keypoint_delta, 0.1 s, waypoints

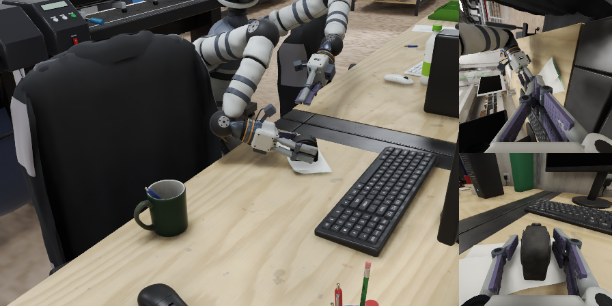R 181 556 1078, 95 31 -5, -6 0 -100, 64. L 194 489 1254, -47 45 -76, 23 89 39, 0. Camera 594, -2 46 89, 100 4 0

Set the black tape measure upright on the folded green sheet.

R499496501500501498499501498 L499501499500499501500499501
